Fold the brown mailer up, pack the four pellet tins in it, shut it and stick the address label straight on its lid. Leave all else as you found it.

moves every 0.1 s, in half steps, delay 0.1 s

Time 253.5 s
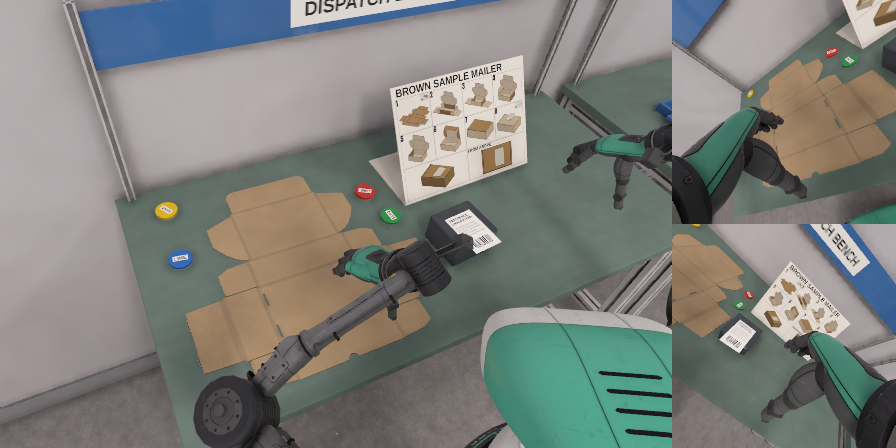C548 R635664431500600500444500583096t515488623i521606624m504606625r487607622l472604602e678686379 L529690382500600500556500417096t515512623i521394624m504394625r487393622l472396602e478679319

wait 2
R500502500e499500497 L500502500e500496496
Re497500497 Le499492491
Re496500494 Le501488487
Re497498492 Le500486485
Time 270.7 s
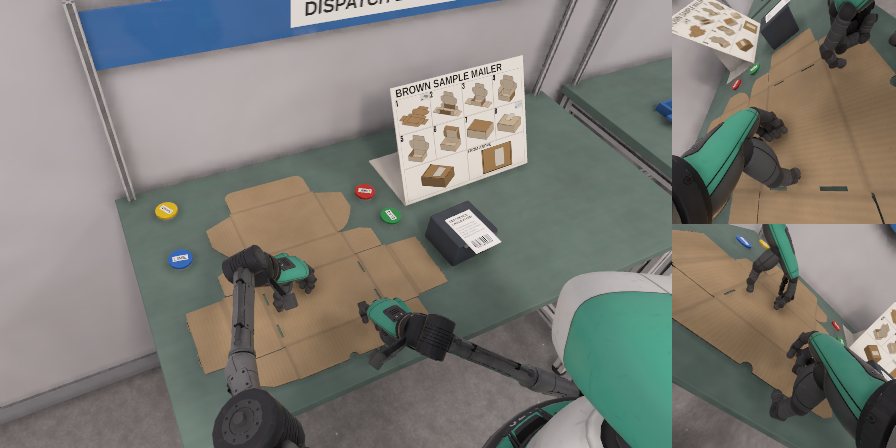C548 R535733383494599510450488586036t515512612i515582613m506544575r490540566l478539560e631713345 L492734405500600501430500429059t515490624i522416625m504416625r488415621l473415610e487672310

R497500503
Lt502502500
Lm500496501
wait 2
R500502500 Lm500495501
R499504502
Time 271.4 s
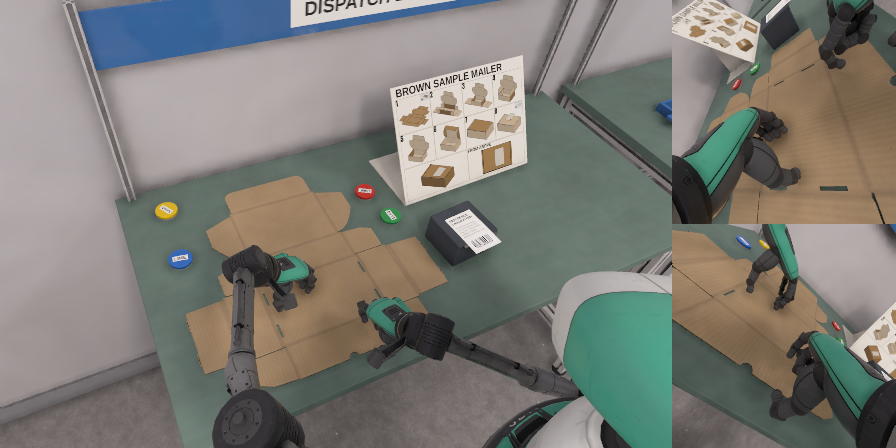C548 R535733383494599510450488586036t515512612i515582613m506544575r490540566l478539560e631713345 L492734405500600501430501429059t515490624i522416625m504416625r488415621l473415610e487672310

R499506502 Lt502502501
R499508504
R499508502 Lt502503501
R497508501
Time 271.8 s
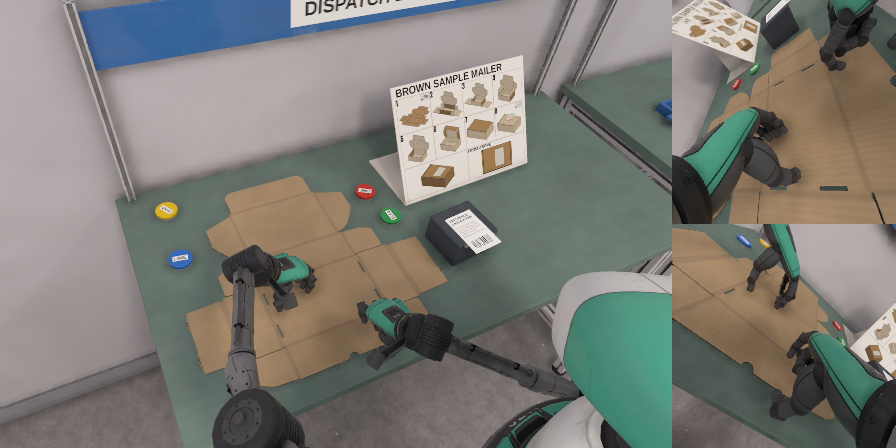C548 R535735384494599510450488586036t515512612i515582613m506544575r490540566l478539560e631713344 L492734405500600500430500429060t515490625i522416625m504415625r488415621l473415610e487671310

R497508501 Lt502503500
R497508503
R499506504
R499506502
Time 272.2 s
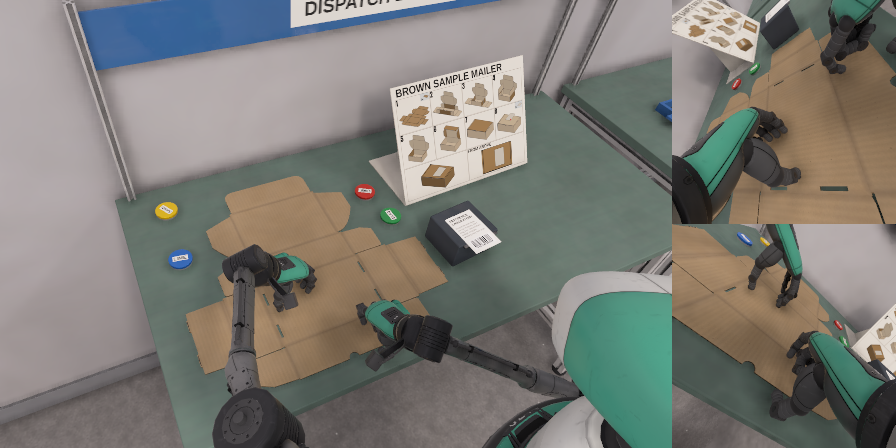C548 R534736384494599510450488586036t515512612i515582613m506544575r490540566l478539560e631713344 L492734405500600500430500429060t515490625i522416625m504415625r488415621l473415610e487671310

R499506502 Lt502503500m499496501
R499508502
R499508502 Lt502504500
R499500502
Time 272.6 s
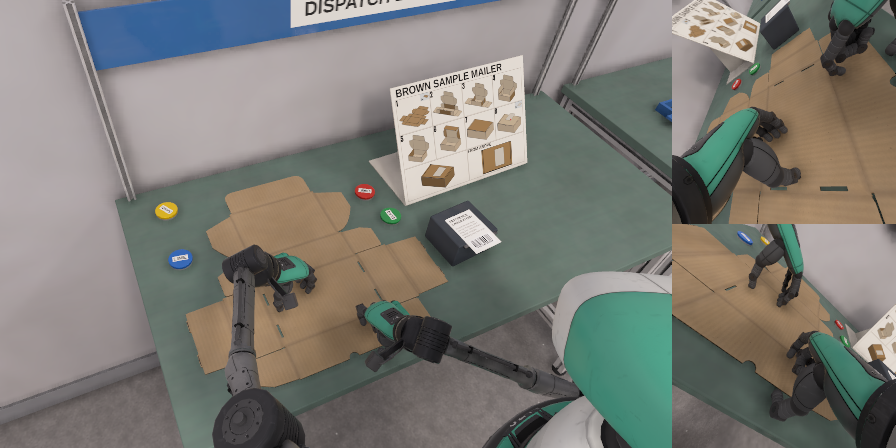C548 R534737384493599510450488586036t515512612i515582613m506544575r490540566l478539560e632713344 L493734405500600501430500429060t515490625i522416625m504415625r488415621l473415610e487671310

hold
R499500502
Lt502503499
hold
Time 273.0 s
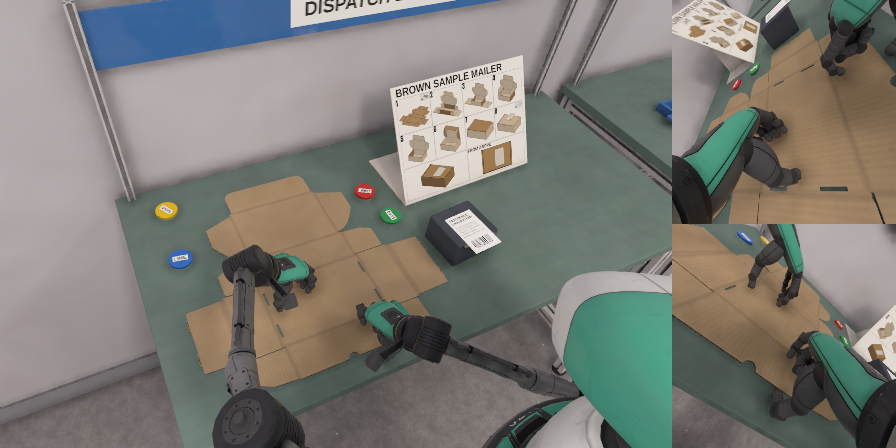C548 R534737384494599510450488586036t515512612i515582613m506544575r490540566l478539560e632714344 L493734405500600501429500429061t515491624i522416625m504416625r488415621l473415610e487672310

Rt500499500 Lm500496501
Li499500500
hold
R499502504 Lt500500501
R498502506 Lm500497501l500498499
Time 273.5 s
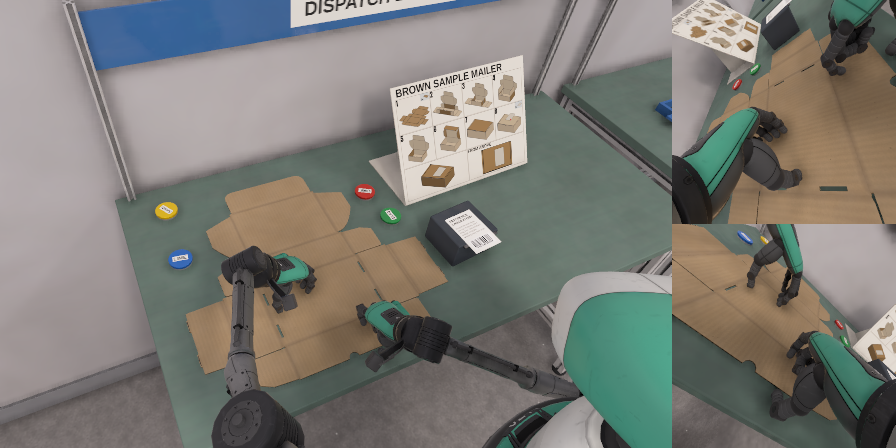C548 R534737384494599510450488586036t515512612i515582613m506544575r490540566l478539560e632713344 L492734405501600501430501429063t516493624i521416625m504415625r488415621l473414610e487672310

Lt500499501
R496502505
R496502505
R498502506 Lt499499500
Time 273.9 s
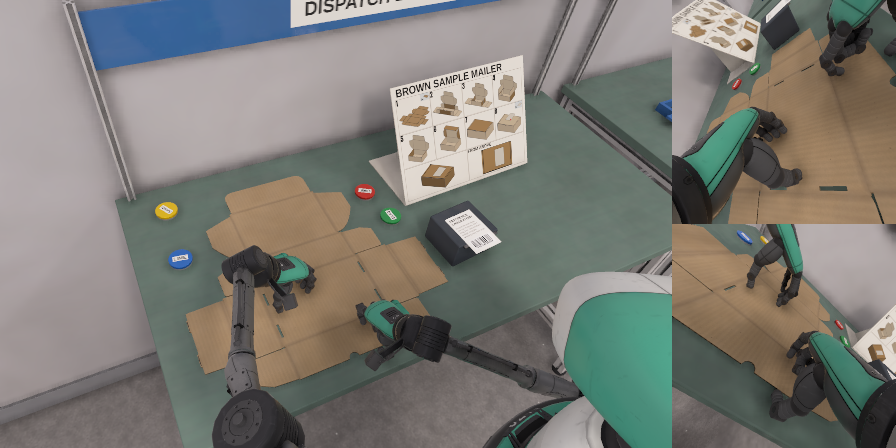C548 R534737385494599510450488586036t515511612i515582613m506544575r490540566l478539560e631713345 L492734405500600501430501429062t516492624i521416625m504415625r488415621l473416611e487672310

R498502506
R498502506
R498502506t499500501 Lt499498500m501498501
R498502506 Lt498498500
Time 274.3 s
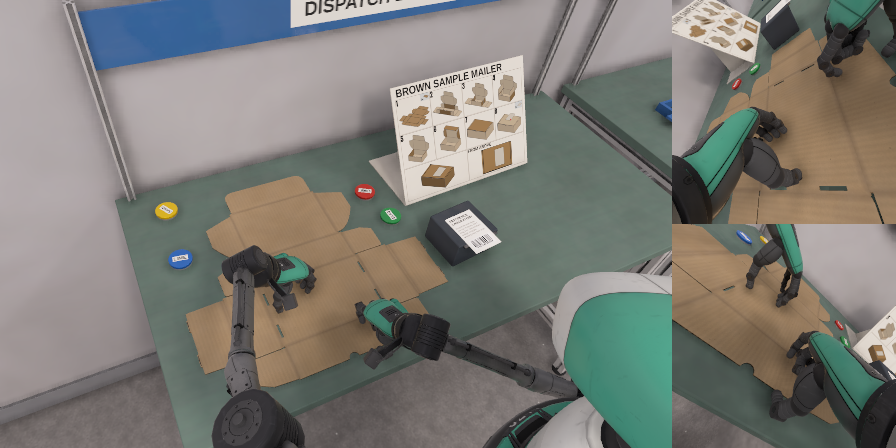C548 R534737385494599510450488586036t515511612i515582613m506544575r490540566l478539560e631713345 L492734405500600501430501429062t516492624i521416625m504415625r488415621l473416611e487672310

hold
R498504506 Lm500499501
R498504506 Lt498497500
R497502507
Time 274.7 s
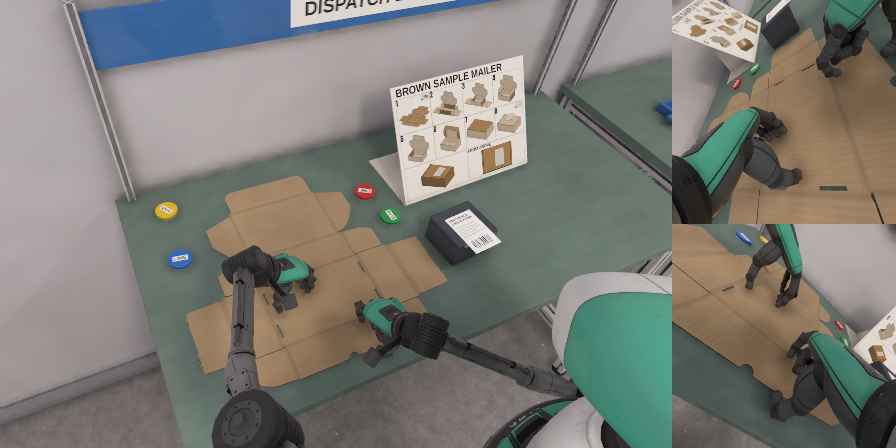C548 R533737386494599510450488586037t514511613i515582613m506544575r490540566l478539560e631713345 L492734405500600501430501429062t516492624i521416625m504415625r488415621l473416611e487672310

Rt500501500 Lt497497500
R497502507
Lt497496500m501500501
R497502507t501501500
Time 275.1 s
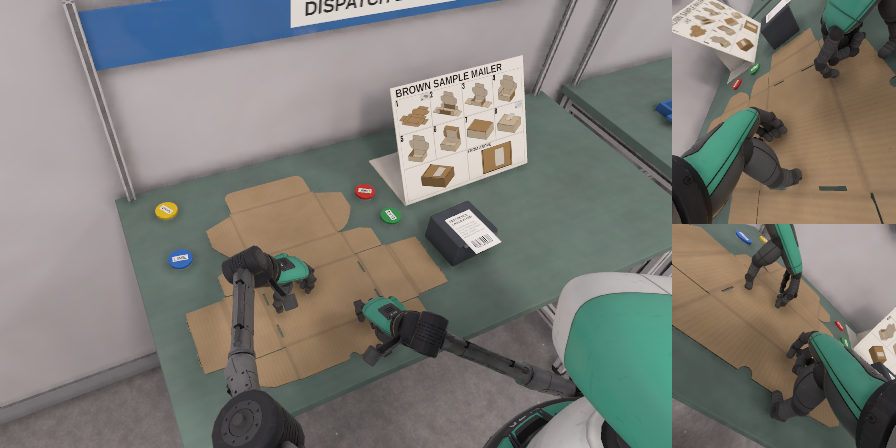C548 R533737386494599510450488586037t515510613i515582613m506544575r490540566l478539560e630713345 L492734405500600501430501429062t515492624i521416625m504415625r488415621l473416611e487672310

R496502509t501502500
hold
R496502509
Lt498496500
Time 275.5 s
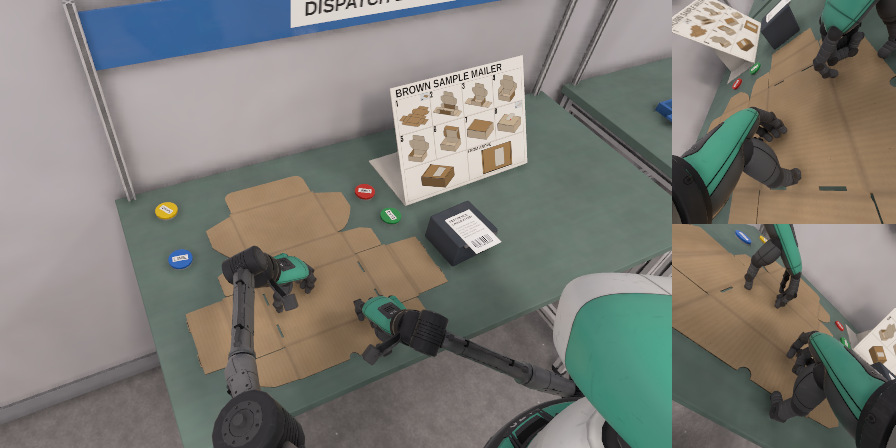C548 R533736387494599510449489586038t515509613i515582613m506544575r490540566l478539560e630713346 L492734405500600501430501429061t515491624i521416625m504415625r488415621l473416611e487672310

Rt500504499 Lm501501501
hold
hold
R495500507t500505499 Lm501501500
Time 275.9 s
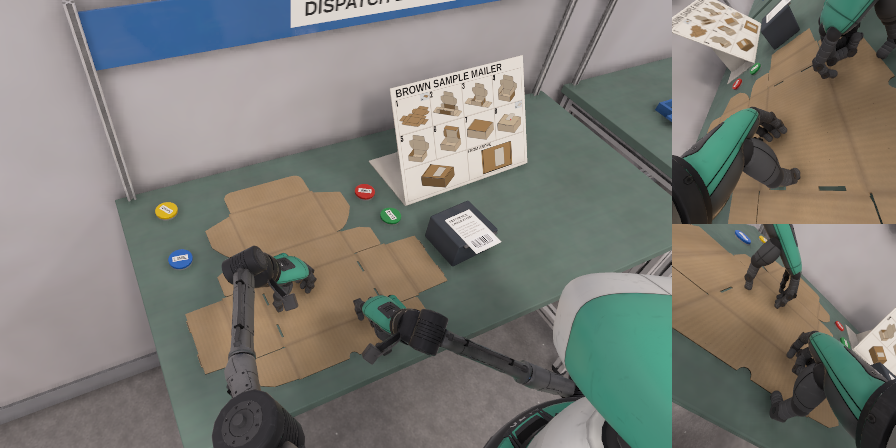C548 R533736387494599510450489586037t515510613i515582613m506544575r490540566l478539560e630713346 L492734405500600501430501429060t514490624i521416625m504415626r488415621l473416611e487672310

R495496507
R495494507 Lt500498500
R496492505 Lt501498500
R497492503 Lt501499500
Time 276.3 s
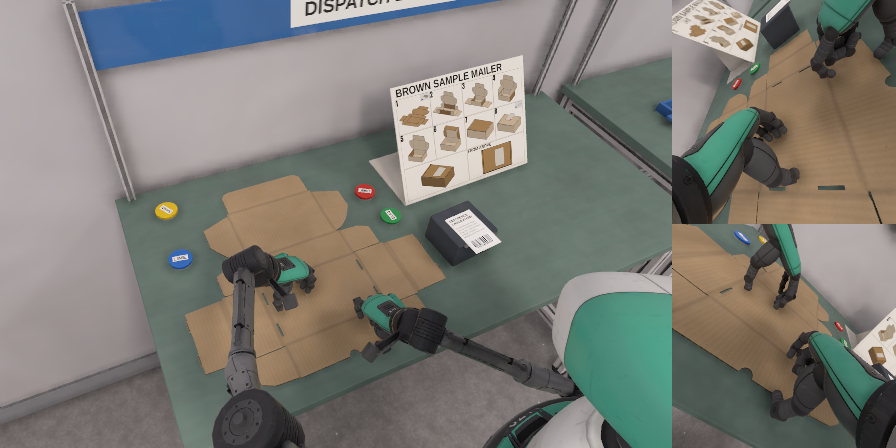C548 R533736387494599510450488586036t515511613i515582613m506544575r490540566l478539560e629713346 L492734405500600501430500429059t513490624i521416625m505416625r488415621l473416611e487672310

R497492503t501504498 Lt502499500m500500501
R497492503 L499514497
R497492503
R499496504t500500501 Lt503500500m499499500
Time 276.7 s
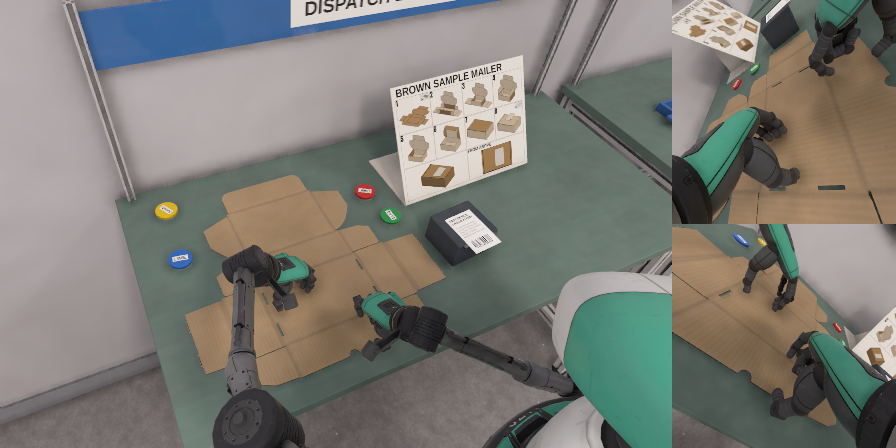C548 R533734388494599510450488586033t515515611i515582613m506544575r490540566l478539560e629713346 L492734405500600501430501429059t513490624i521416625m505416625r488415621l473416611e487672310

R499498502t500497501
hold
Lt504500501m499499501
R501500498502500501500t500500499 Li501500500
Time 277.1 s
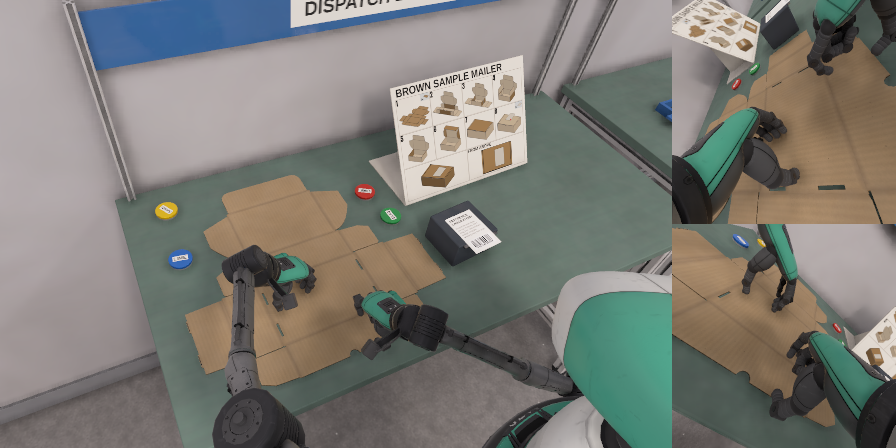C548 R533734388494599510450488586036t515512612i515582613m506544575r490540566l478539560e629713346 L492734405500600501429500429059t513490624i520415625m504416625r488415621l473416611e487672310

R505500487505492504500t500503499i501496499m500500499r500500499l500500499
R510500476510484508500t500502497i500498497l501500500
R513500468511478511500t500503500i501497500 Lt505501500
R513500467511478511500t500506499i501494499m500500497r500501498l500501498 Lm499498501
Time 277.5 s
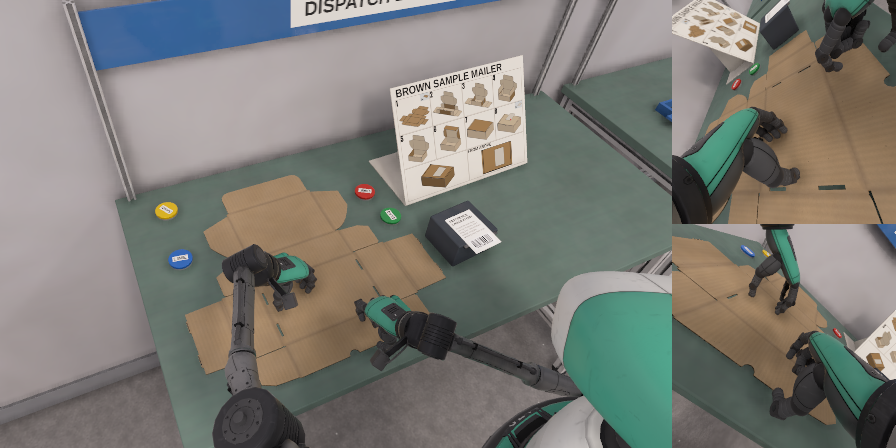C548 R534734384488598515443480580032t515514610i515580611m506544574r490540566l479539559e636713345 L492734405500600500429500429059t513490625i521415625m504416625r488415621l473416610e487671310

R512500464511478511500t500501498i500499498m500500501r500500501l500500501
R512500466513478512500t500503500i500496498m500500499r500500499l500500499 Lt505501500
R513500467513478512500t501497498i500503497m500500502r500500501l500500501
R513500467511478511500t501502498i501498498
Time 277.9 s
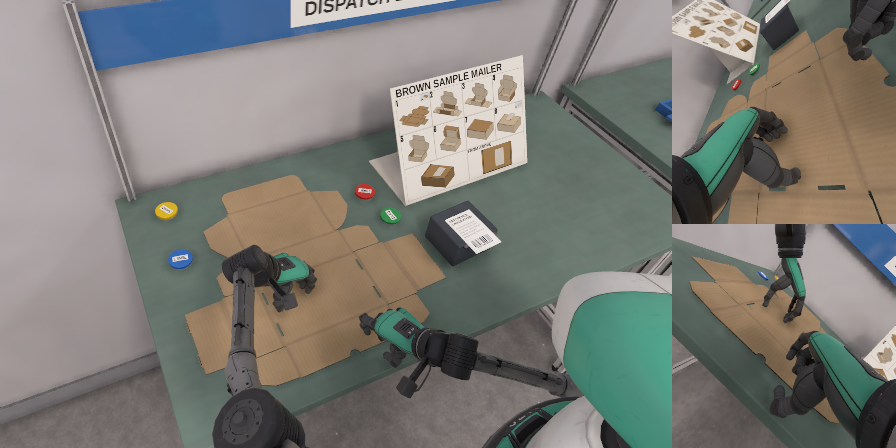C548 R536733376477595521433469567027t515517609i516576610m506544573r490540565l479539559e648711344 L493734405500600501429501429060t515490624i521415625m504416625r488415621l473416610e487672310

R513500467511480511500t501501497l500500501
R513502468511480511500t500502499i500498499m500500499 Lm500497501
R510514476511480511500t501509497i501491497m500500497r500500497l501500498 Ll499498499
R504526484510480513500t500501500i500499500m500500501r500500501l501500500 Ll499497499
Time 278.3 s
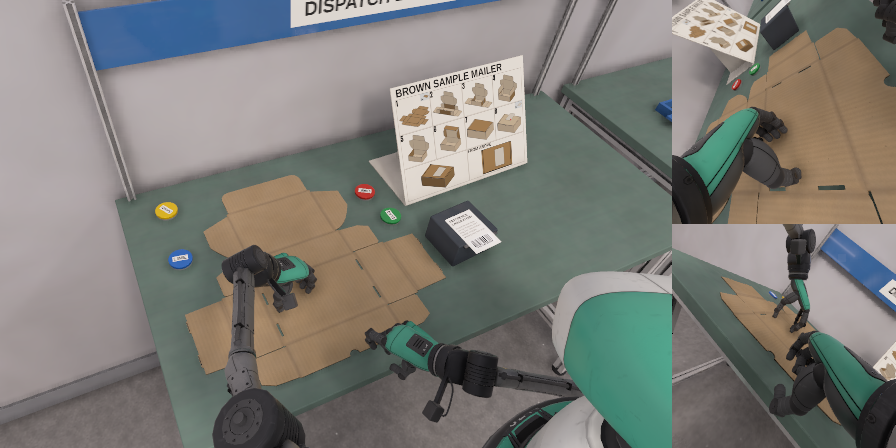C548 R539734370467591525427459554024t516520607i516574607m506544573r490541565l479539559e658707343 L492734405500600501429501429060t516491624i521415625m504416625r488415621l473416610e487672310

R502538490509480514500i500501500m500500501r500500501e533482504 Lt503501501
R500542494507480514500l500500501 Lt502501501
R501530498t500498500
R499512502501496503500 Lt502501500
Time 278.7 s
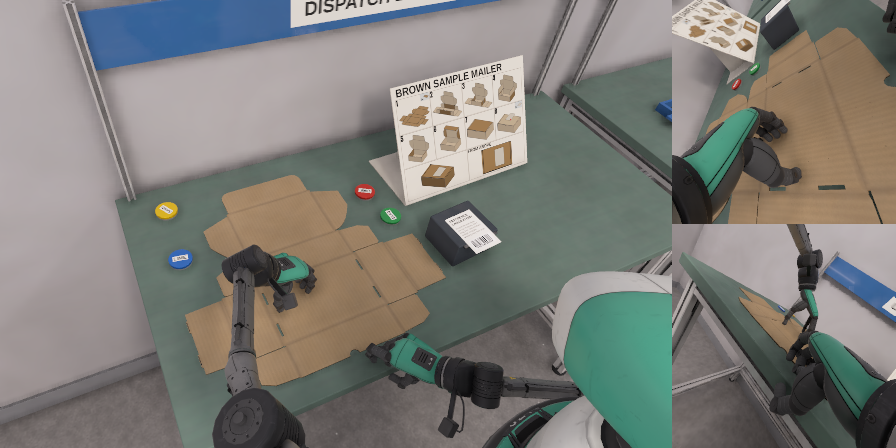C548 R539741368456586525424450542024t516520607i516574607m506543574r490540566l479539559e663705343 L493734405500600500430500429060t516490625i521415625m504416625r488415621l473416611e487671310

hold
hold
L500514496t501501500m499496501
L503514488
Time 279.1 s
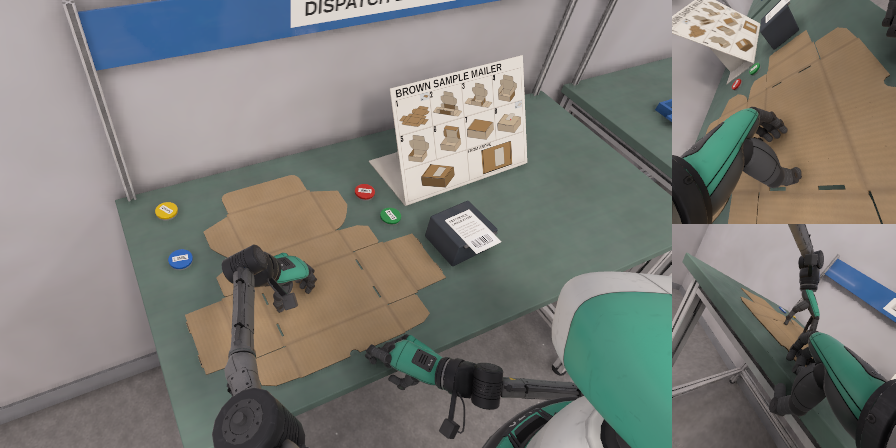C548 R539741368456586525424450542024t517519606i516574607m506544574r490540566l479539559e663705343 L492734405500600501430500429060t516490625i521415625m504416625r488415621l473416611e487672310

L508512480
L511512472t502502500
L515512469m501499501
L515512469m502500500
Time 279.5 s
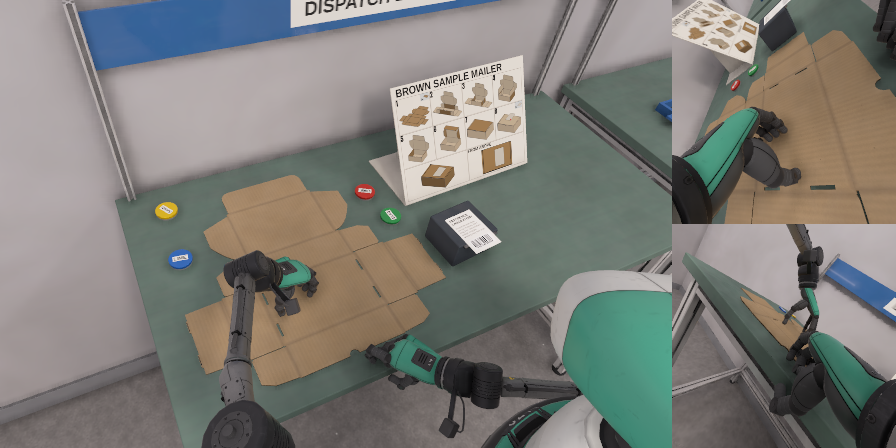C548 R538741368456586525424450542024t517519606i516574607m506544574r490540566l479539559e663705343 L494734402500600501430501429063t515491624i521415625m502412626r488415621l473416611e483673304

L514512471m502502500
L511510472t501497500i500502500m502501500
L511510472498502499500t501492500i499504500m501502500
L514512471t501490500i499505500m500503500l499497499
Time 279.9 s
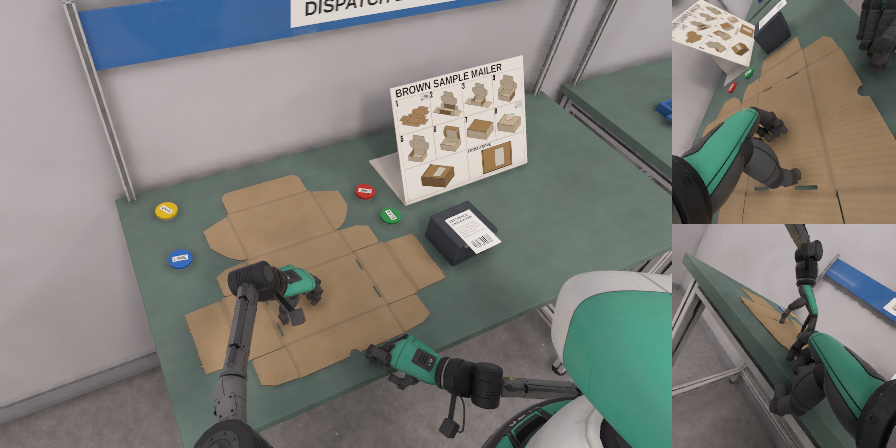C548 R539741369456586525424450542024t517519606i516574607m506544574r490540566l479539559e663705343 L497734397500600501430501429060t513489624i521417625m504413625r488415621l473416611e480674299

L514512471498502499500t502493500i500503500
L514510471t504498500i501500500m500503500
L516510472t504502500i500498500
L514510471t503504500
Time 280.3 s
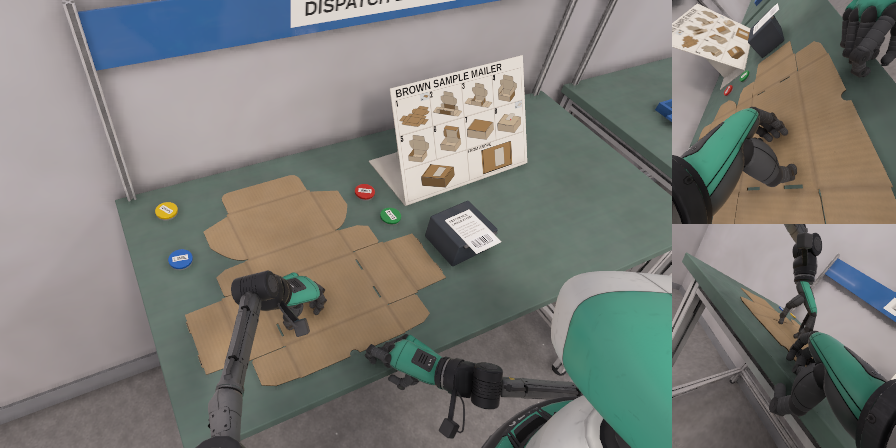C548 R539741369456586525424450542024t517519606i516574607m506544574r490540566l479539559e663705343 L499734392500600501429500430052t513484624i521419625m504416625r488415621l473417611e478675294

L513510473498502499500i500498500
L511510472t502504501
L513510473
L508510480i500499500
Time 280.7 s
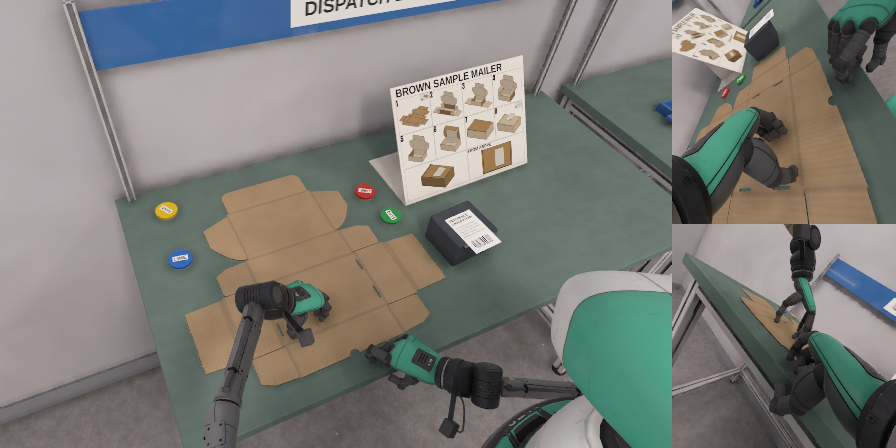C548 R539741368456586525424450542024t517519606i516574607m506544574r490540566l479539559e663705343 L501734387500600501429501430055t512487624i521417625m504416625r488415621l473417611e476675289

Lt503503500
hold
hold
L495500502i500499500m500499500r500499500l499496498
L491490512t503503500
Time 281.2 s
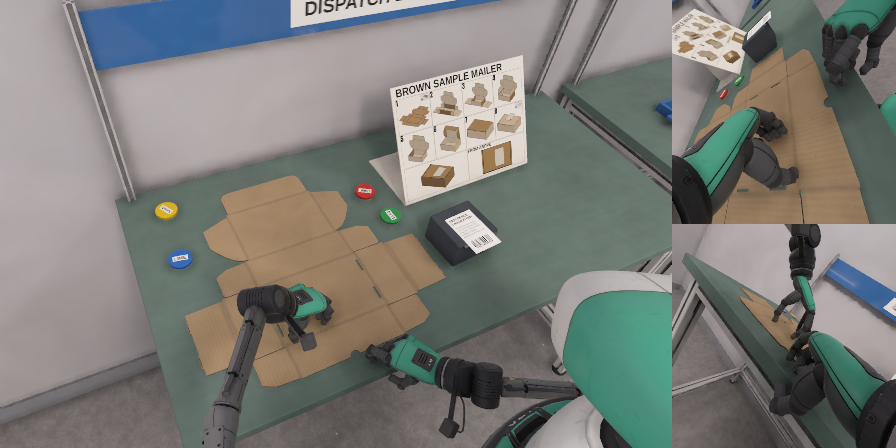C548 R539741368456586525424450542024t517519606i516574607m506544574r490540566l479539559e663705343 L502734386500600501428500430057t513488624i521417625m504416625r488415621l473417611e476675289

L486488525t501508500i500494500m500494500r500494500l500495499
L487492533t500503500i500498500m500498500r500499500
L486498535t500507500i500494500m500494500r500494500l500493498
L485498537500498500500t500501500i500499500m500499500r500499500
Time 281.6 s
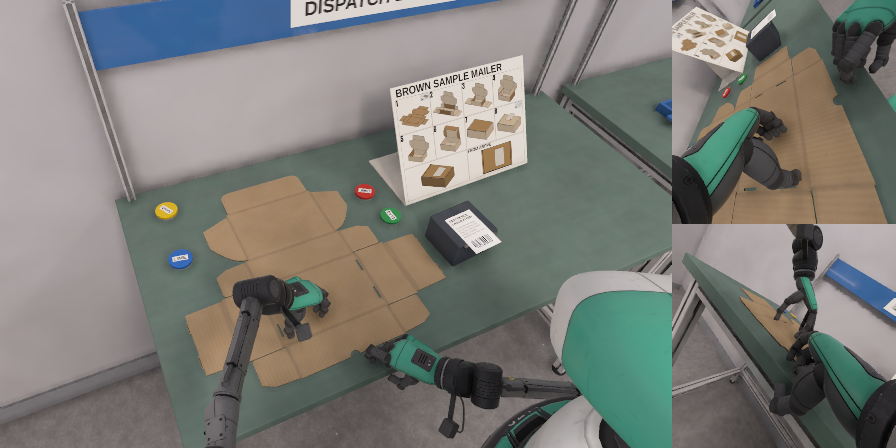C548 R538741369456586525424450542024t517519606i516574607m506544574r490540566l479539559e663705343 L499733391500600500428500430066t515494624i521413625m504412625r488412622l473413610e478675295

L485498537t500507500i500493500m500493500r500494500l499492497
L486500535t500501500i500499500m500499500r500499500l499497499
L486498535t500506500i500494500m500494500r500494500l499494498
L486500535t500502500i500499500m500499500r500499500l500497499
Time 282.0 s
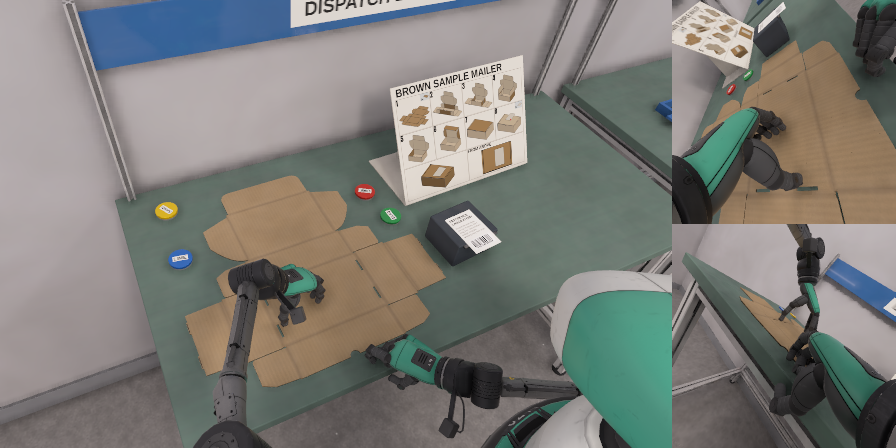C548 R538741369456586525424450542024t517519606i516574607m506544574r490540566l479539559e663705343 L496733399501600500429500430075t515498624i521408625m504408625r488408622l473408608e482674303

L487506533500498500500t500507500i500493500m500493500r500493500l500493497
L489512528t500510499i500493500m500489500r500492500l500492496
L494510515t500511499i500492500m500488500r500488500l500492496
L499506504499500502500i500495500l500494497
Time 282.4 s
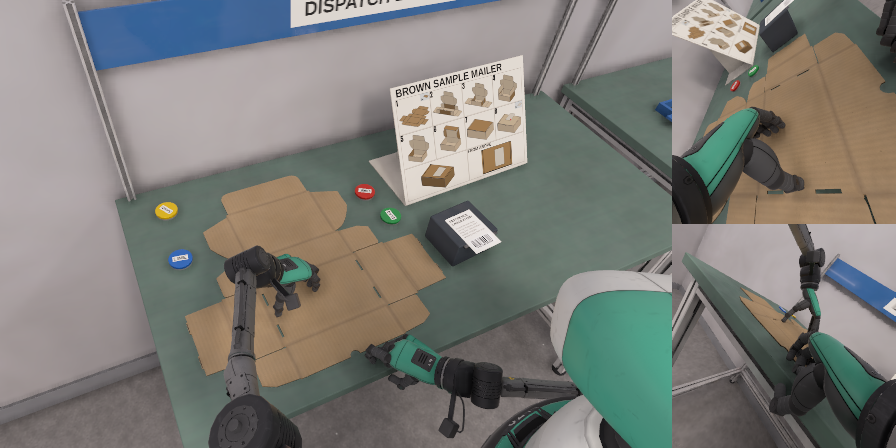C548 R538741369456586525424450542024t517519606i516574607m506544574r490540566l479539559e663705343 L494734405501600499430500429093t515507624i521400625m504399625r488399622l472400605e488672310

Li500496499m500496500
Li500497499
Lm500498500
L500506500m500498500
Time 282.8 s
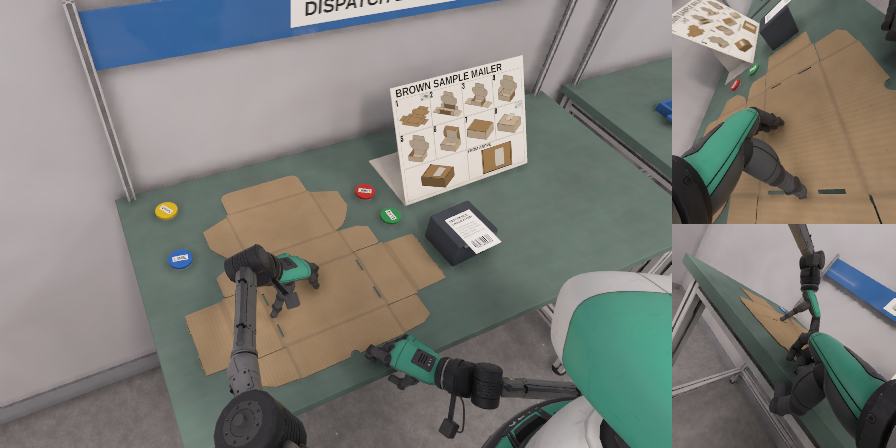C548 R538741368456586525424450542024t517519606i516574607m506544574r490540566l479539559e663705343 L494734405500600500430500429096t515512623i521396625m504394625r488393622l472396603e488672310

L499508502m500497500
L500500500500500500500
hold
Lm500499500
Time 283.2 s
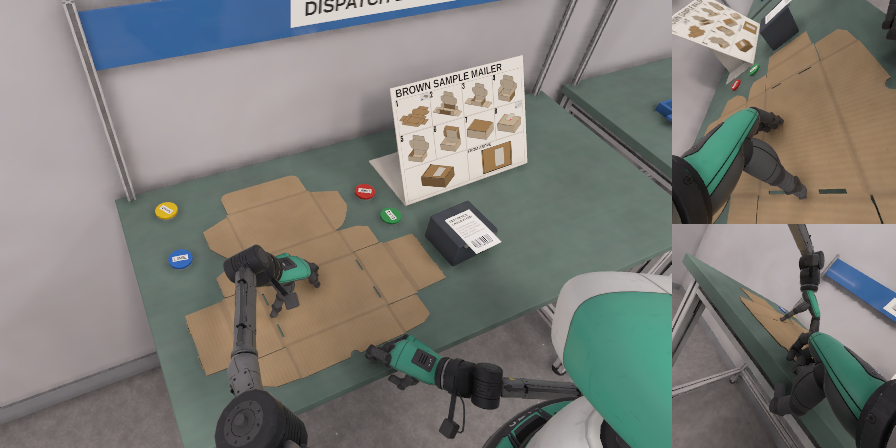C548 R539741368456586525424450542024t517519606i516574607m506544574r490540566l479539559e663705343 L494734405501600500429501429096t515512623i521394624m504392625r488393622l472396603e487673310

Lm500501500
Lm500502500
hold
Lm500502500
L500502500
L500504500
L500506500
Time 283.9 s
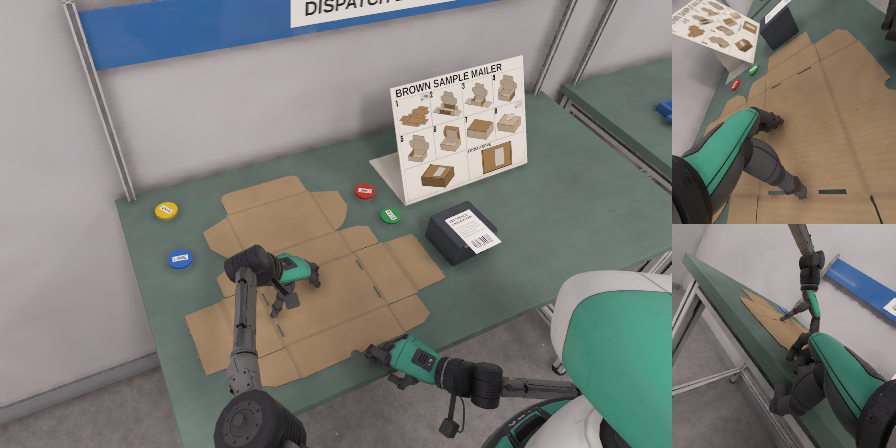C548 R538741369456586525424450542024t517519606i516574607m506544574r490540566l479539559e663705343 L494734406501600500429500429096t515512623i521394624m504394625r488393622l472396603e488673310

L500508500
L500508500497500501500
hold
L501506496
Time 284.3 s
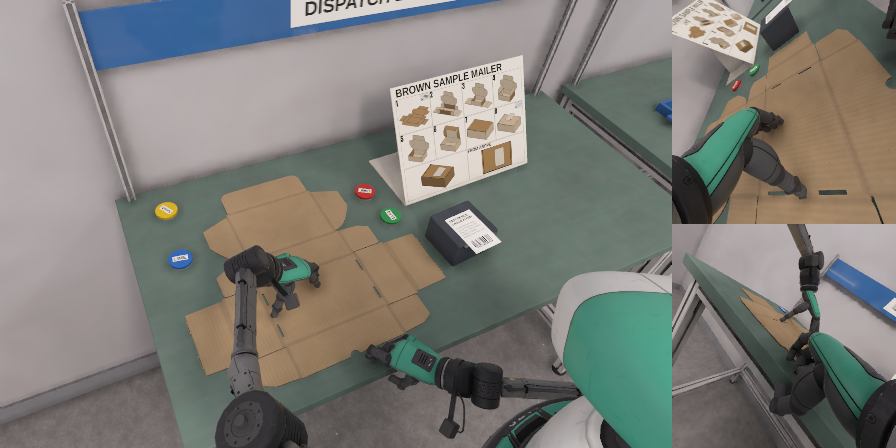C548 R539741368456586525424450542024t517519606i516574607m506544574r490540566l479539559e663705343 L494734406501600500429501429096t515512623i521394624m504394625r488393622l472396603e488673310

L504508491m499501501
L506508485
L507508481
L509508482m502502502
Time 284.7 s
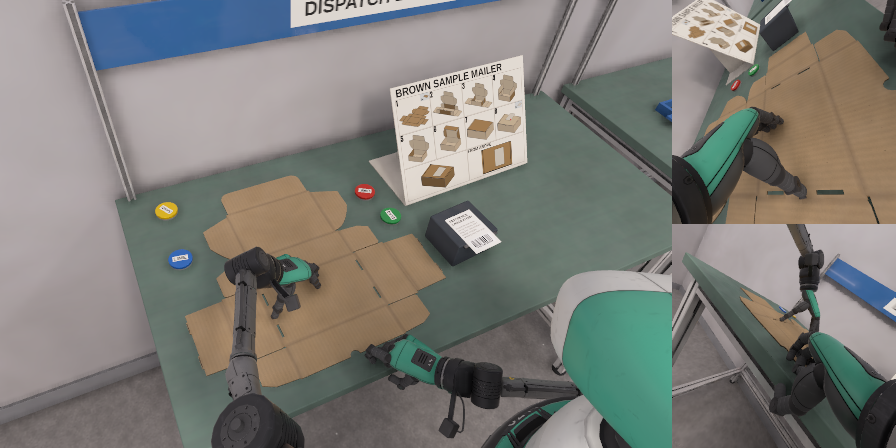C548 R538741369456586525424450542024t517519606i516574607m506544574r490540566l479539559e663705343 L494734404501600501430501429096t515512623i521394624m502392625r488393622l472396603e486674307

L509508484m503503502
L509508484m503504502
L507508481m504505501
L506508485m504506501
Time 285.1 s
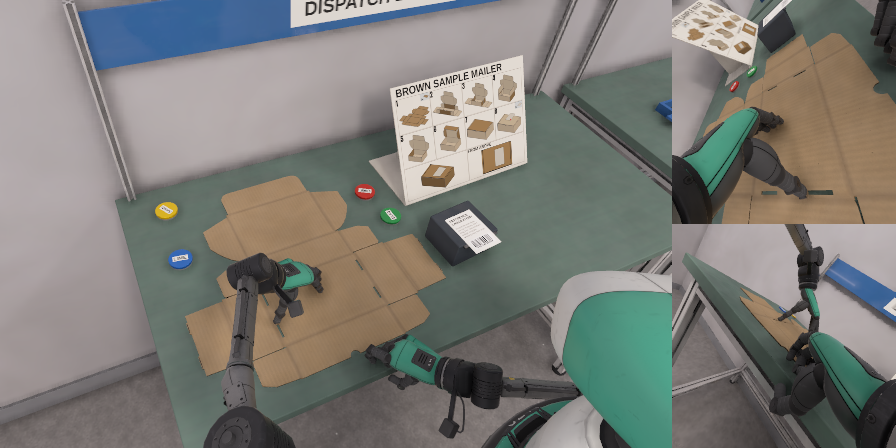C548 R538741368456586525424450542024t517519606i516574607m506544574r490540566l479539559e663705343 L496734401501600501430501429096t515512623i521394624m502390625r488393622l472396603e484675304

L504508491m504507501
hold
Lm502507502
hold
R500482500497502497500 L497496492496498500500m502507502
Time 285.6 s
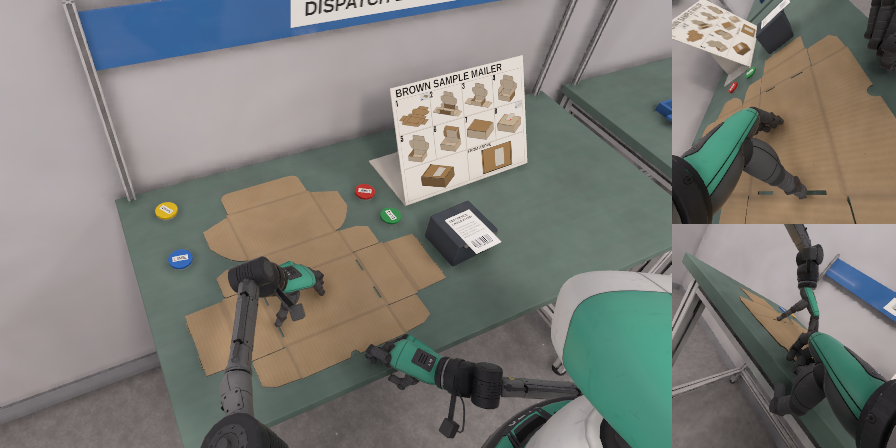C548 R539741369456586525424450542024t517519606i516574607m506544574r490540566l479539559e663705343 L496734400501600501430501429096t515512623i521394624m504392625r488393622l472396603e483675303

R501454498495504491500 L490480487495492502500m502508501
R501438503493506486500 L480472490495484502500
R501440507491508486500 L474476494497480503500m499498499
R504458523490510487500 L472488495497478501500m498495499
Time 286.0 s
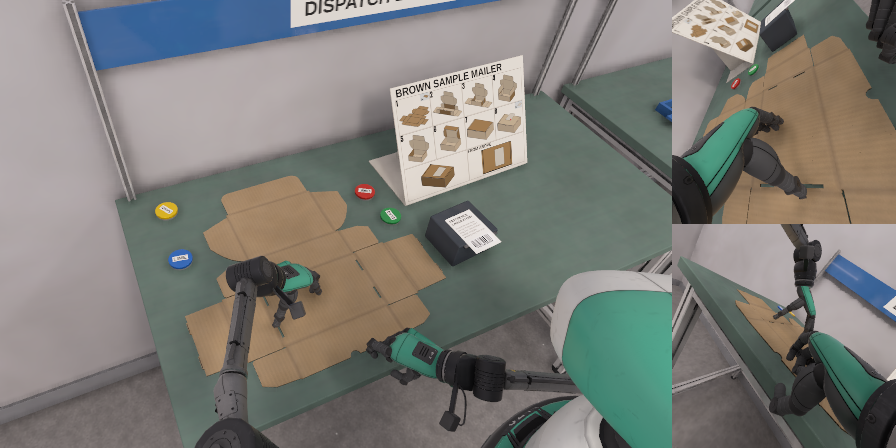C548 R539732369463590523423456546024t516519606i516574607m506544574r490540566l479539559e661704349 L494731399500600498436499423096t515512623i521394624m506399626r488393622l472396603e480673300

R507480546490510487500 L470494494497478501500m498495499
R509494564489510489500 L470496494497478501500
R508498570489512489500 L469498496497476501500
R510498571491512490500 L469498496497476501500
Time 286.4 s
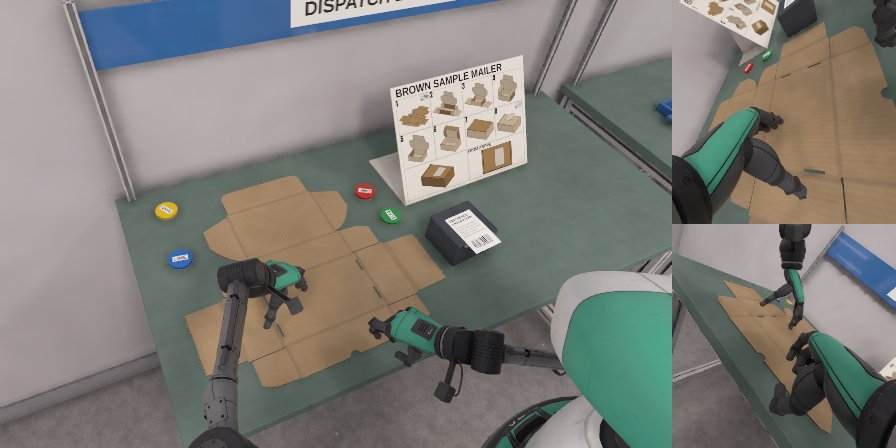C548 R541729378472594518424467555024t516519606i516574607m506544574r490540566l479539559e658703355 L487729397500600497449497414096t515512623i521394624m504394625r488393622l473396603e478672297

R510498571491512490500 L469498496497476501500
R511498569491512490500 L469498496497478501500
R509498568491512490500e484486535 L469498496498478499500
R509500568491512490500 L469498496497478501500
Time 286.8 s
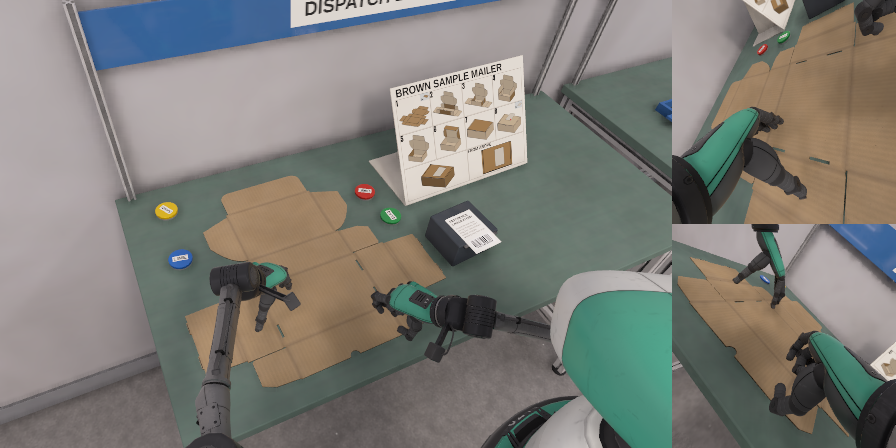C548 R543729393480597513427476564024t516519606i516574607m506544574r490540566l479539559e655700362 L481729397500600495464495407096t515512623i521394624m504394625r488393622l473396603e476672295

R509498568491512490500 L469496496497476501500
R509498568491512490500 L470496494497476501500
R508496570491512490500 L470498494497476501500
R508498570491512490500 L469498496497478501500e493488495
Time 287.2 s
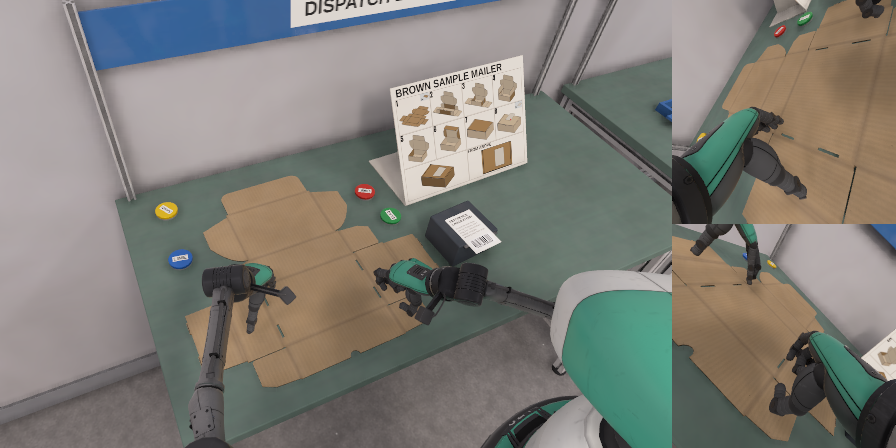C548 R546728407488599508431486571024t516519606i516574607m506544574r490540566l479539559e650698368 L474729396501600493480493402096t515512623i521394624m504394625r488393622l473396603e475671293

R510498571491512490500 L469498496497478501500
R511498569491512490500 L469496496497478501500
R509498568491512490500 L469498496497476501500
R511498569491512490500 L469498496497476501500
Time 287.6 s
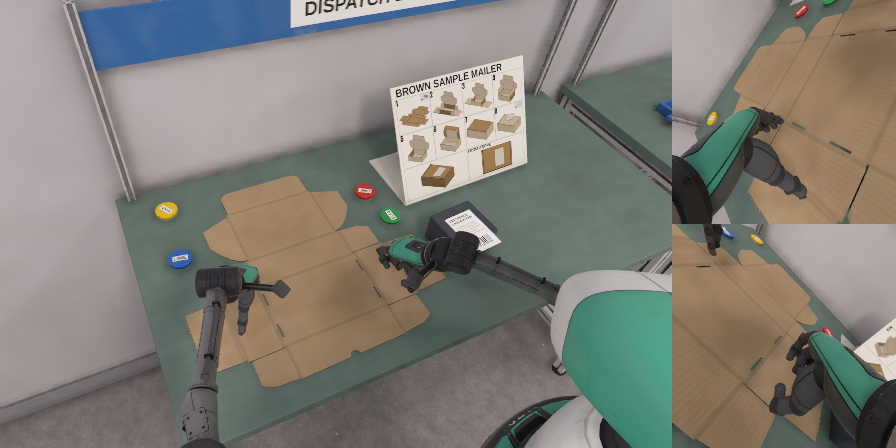C548 R548728421495600502437496577024t516519606i516574607m506544574r490540566l479539559e644696374 L468728395502600491496491400096t515512623i521394624m504394625r488393622l473396603e474669292

R511498569491512490500 L468498494497476501500
R512500567491512490500 L468498494497478501500
R510500566491512490500 L467498496497478501500
R506508565490510492500 L469502496498478499500
